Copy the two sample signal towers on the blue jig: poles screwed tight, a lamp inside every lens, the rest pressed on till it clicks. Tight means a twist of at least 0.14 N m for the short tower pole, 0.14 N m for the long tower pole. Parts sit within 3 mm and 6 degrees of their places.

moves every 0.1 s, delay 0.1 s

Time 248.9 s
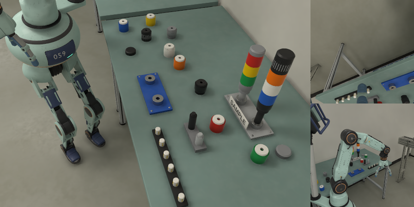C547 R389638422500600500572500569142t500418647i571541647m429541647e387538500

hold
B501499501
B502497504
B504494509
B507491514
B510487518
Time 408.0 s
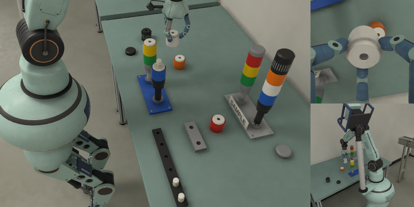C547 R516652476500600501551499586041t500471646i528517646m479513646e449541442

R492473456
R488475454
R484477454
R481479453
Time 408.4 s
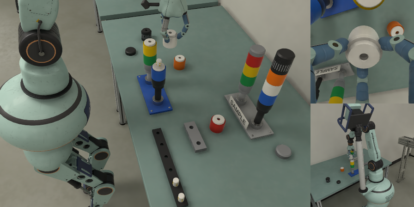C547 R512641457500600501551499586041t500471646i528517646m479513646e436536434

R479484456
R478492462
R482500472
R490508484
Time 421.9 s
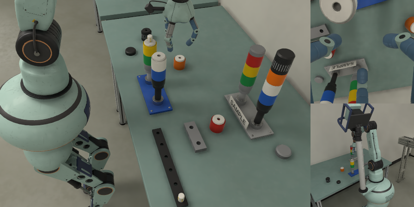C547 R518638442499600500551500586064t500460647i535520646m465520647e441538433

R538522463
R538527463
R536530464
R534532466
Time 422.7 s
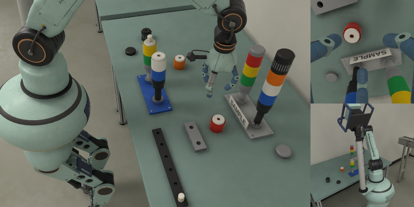C547 R549662412499600500551501586064t500460647i535520646m465520647e474556423

R512543487
R507535493
R502525498
R500514500500500499500
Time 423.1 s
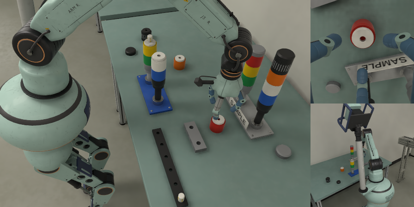C547 R555679406499600500551501586064t500460647i535520646m465520647e484567420

hold
hold
hold
R500511502
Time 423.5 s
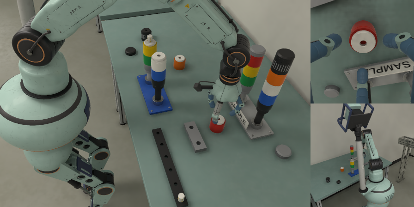C547 R555682406500600500551500586064t500460647i535520646m465520647e486568419

R500522504
R501528504
R501527502
R500523501
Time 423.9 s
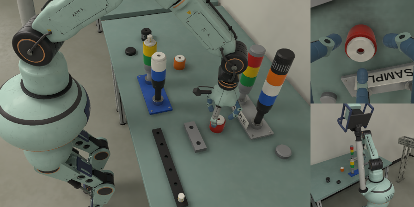C547 R555690407500600500551500586064t500460647i535520646m465520647e489572419

R500516500
R500508500
R500502500
hold
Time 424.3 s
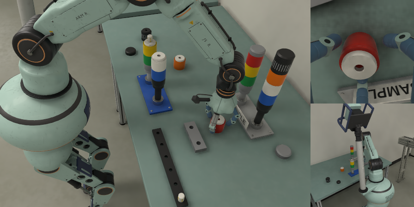C547 R555697407500600500551500586064t500460647i535520646m465520647e491577419

hold
Rt500505500i496498500m504497500
hold
Rt500505500i496498500m504497500
Rt500505500i496498500m504498500
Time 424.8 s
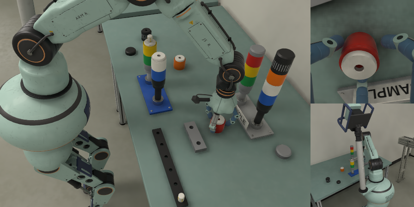C547 R555697407500600500551500586056t500464647i532518646m468518647e491576419

Rt500505500i496498500m504498500
Rt500505500i496498500m504498500
Rt500501500i496498500m504498500
Rt500499500i496498500m500500499
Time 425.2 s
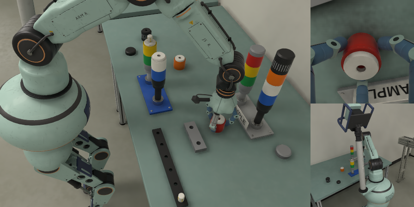C547 R555697407500600500551500586048t500469647i527516646m472517647e491576419

R500498500i496498500m499500500
R499490500i499499500m499500500
R499480502t500514496i485491494m517490494
R496468510t500527489i471483483m532481483
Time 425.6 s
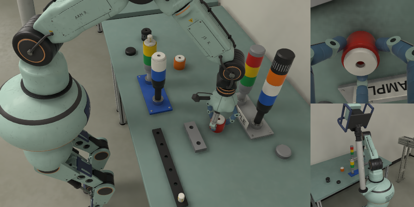C547 R555694407500600500551500586047t500468647i525514647m471517647e490575419

R492458519t500535482i462478472m541476472
R487456523t500533482
R483457525
R480459529t500532483
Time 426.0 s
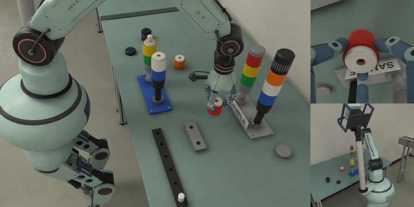C547 R550677415501600500551500586041t500471646i523514646m474516646e482564423

R477461533
R474463535
R472464535
R471463535
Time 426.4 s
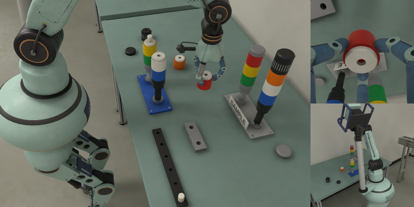C547 R538658432501600499551500586041t500471646i523514646m474516646e465549431

R469463535
R467465534
R466467531
R465470529
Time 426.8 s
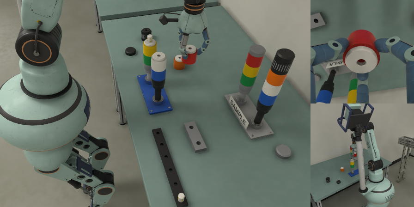C547 R526645445501600499551500586041t500471646i523514646m474516646e452542434

R463473529
R460476530
R459480528
R459486525
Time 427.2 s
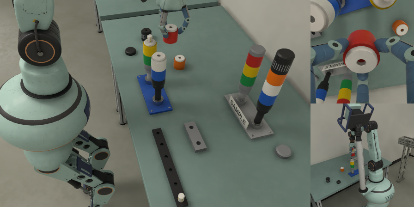C547 R509633457501600499551500586041t500471646i523514646m474516646e435536434

R463494520
R475503512
R486509506
R495508502
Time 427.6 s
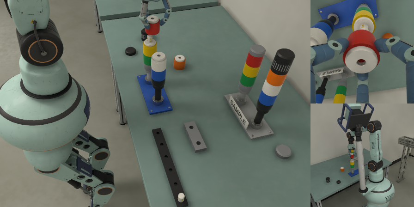C547 R496632464501600499551500586041t500471646i523514646m474516646e424534430

hold
hold
hold
R498508501
R497517501
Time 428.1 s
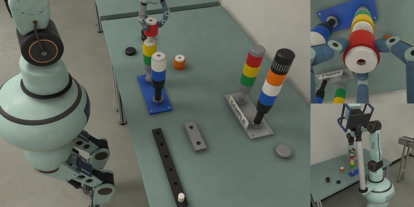C547 R495634464500600500551500586041t500471646i523514646m474516646e424534430

R497520501
R499518501
R500513501t500531484i462480473m539476472
R501508500
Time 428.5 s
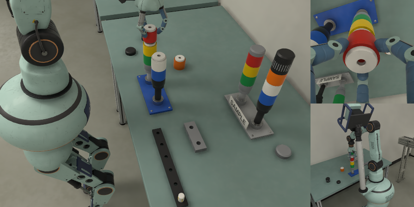C547 R494642465500600500551500586041t500471646i523514646m474516646e428534432

R501505500
R501505500
R500505500
R500505500
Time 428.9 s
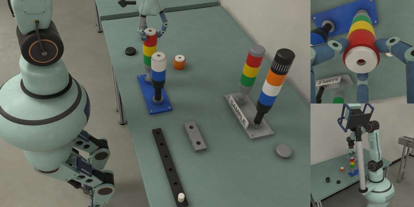C547 R494645465500600500551500586041t500471646i523514646m474516646e429534433

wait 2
Rt500524489i470483482m531481482
Rt500509497i489494496m512493496
R500503500t500499500i501500500m499500500
R500501500t500497500i502502500m498502500
R501492500t500496500i504503500m496502500
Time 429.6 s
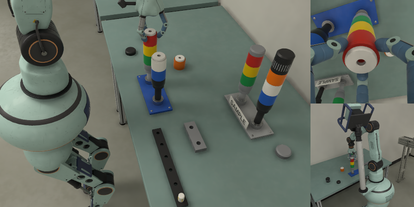C547 R494645465500600500551500586045t500469646i524514646m472516646e429534433

R502481499500500501500t500490500i510506500m492504500
R502470494t500490500i510505500m494503500
R503466487t500494500i507503500
R505475471t500499500
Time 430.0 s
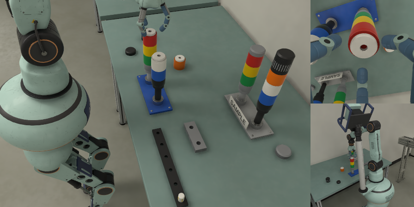C547 R495635463500600500551500586064t500459646i533520646m466520646e426534431

R508487457
R511498450t500501501i500500501
R511506448
R511510447
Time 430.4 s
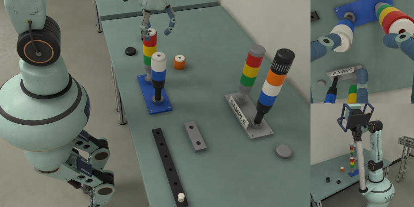C547 R499631445499600501551500586065t500459646i535520646m465520646e421533430

R510512446
R509513446
R509514447
R509516448
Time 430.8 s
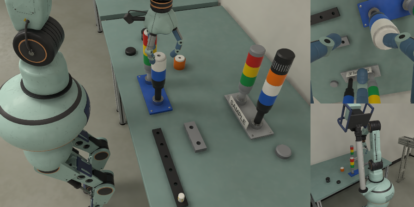C547 R503636422499600501551500586065t500460647i535520647m465520646e425534430

R509518448
R510519448
R510520448
R511521450
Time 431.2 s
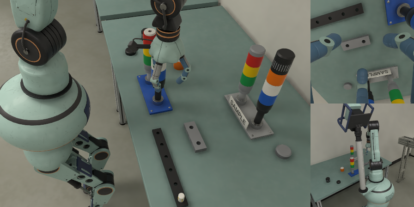C547 R508644396499600501551500586065t500460647i535520647m465520646e439537425

R510523451
R509525452
R507526452
R508527451
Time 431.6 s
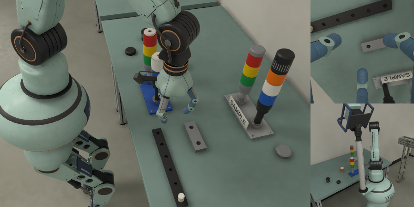C547 R511654375499600501551500586065t500460647i535520647m465520646e452543414

R509527453
R510529454
R510532455
R509534457
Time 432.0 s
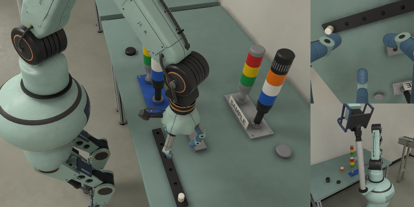C547 R515666355499600501551500586065t500460647i535520647m465520646e463552400

R508535460
R507535467
R505535474
R503529483
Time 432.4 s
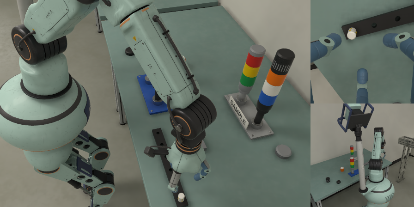C547 R518679342499600501551500586065t500460647i535520647m465520646e469562390

R502520492
R501511498
hold
hold
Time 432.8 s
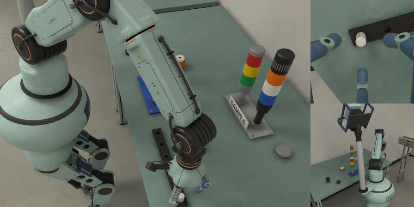C547 R519687338499600500551500586065t500460647i535520647m465520646e472568385

hold
R499507498t500512500i489494500m510494500
R498514497
R499518497t500513499i489494499m510494500
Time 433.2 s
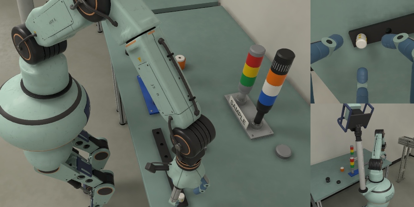C547 R518690338499600500551501586048t500468647i528516647m472517647e473570384

R499517498t500506499m504497500
R500514499t500505500i496497500m504498500
R500510501t500502499i497498499m503498499
Rt500512495i484491493m516491493
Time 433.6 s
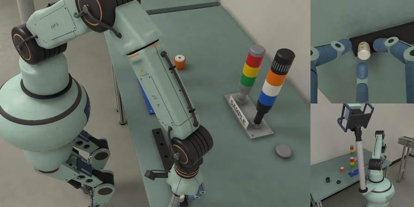C547 R518695337499600500551501586035t500475646i522513647m477513646e475573383

Rt500504499i494497498m506497498
R500500500t500511496i487492494m513492494
Rt500494503i508505504m493504504
Rt500499503i506504504m493504504
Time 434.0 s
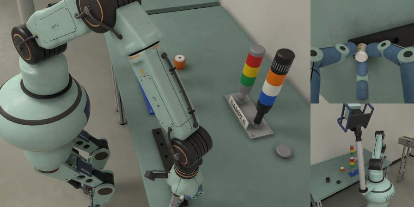C547 R518696337499600500551501586014t500484643i512507643m487507643e475573383

Rt500505498i492496497m507496497
Rt500521489i473484482m526485483
Rt500502501i499499501m501499501
Rt500502500i497498499m503499499
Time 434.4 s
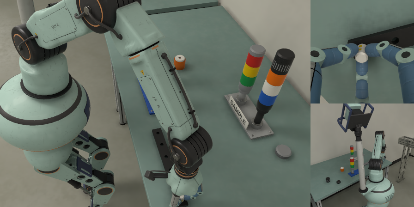C547 R518696338499600500551501586012t500486643i511506643m487507643e475573382

Rt500514493i482490489m518491489
Rt500525483i469482473m531482474
Rt500526482i468482471m532482473
R500498500i469482472
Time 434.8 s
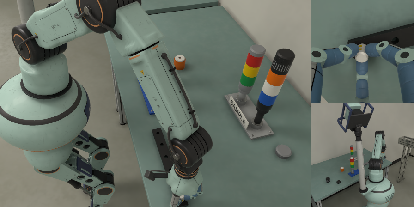C547 R518696338499600500551501586011t500487644i511506644m488507643e475573382

R500490500
R500480502501500499500
R498471513m530482474
R496465526500500500500
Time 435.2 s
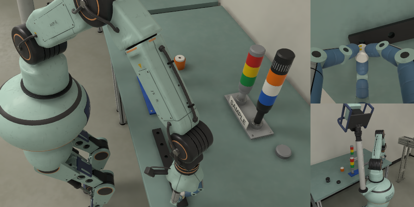C547 R518690338500600500551499586011t500487644i511506644m488507643e473570384

R494465535
R492466540
R492467543
R492467544
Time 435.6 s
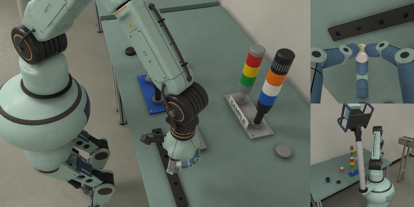C547 R515675354501600500551500586011t500487644i511506644m488507643e467557396

R492469544
R493470544
R493471543
R493472544
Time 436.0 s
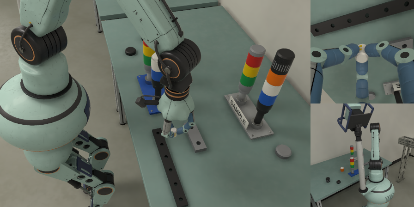C547 R512661373501600499551500586011t500487644i511506644m488507643e457546410

R493473544
R494473545
R493473546
R493473548
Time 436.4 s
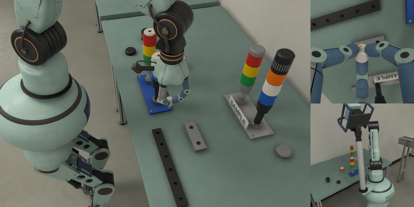C547 R509648395501600499551500586011t500487644i511506644m488507643e441537424

R493474549
R493475549
R492474550
R492475550
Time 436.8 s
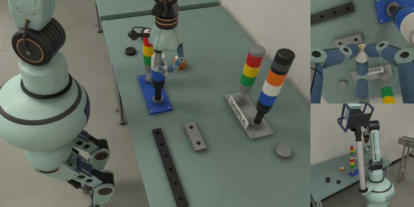C547 R506638414501600499551500586011t500487644i511506644m488507643e432535429

R492482547
R492492541
R495502528
R498509516
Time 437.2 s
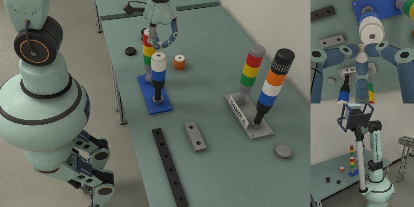C547 R502632433500600499551500586011t500487644i511506644m488507643e423533430

R500508507
R500503502
hold
hold
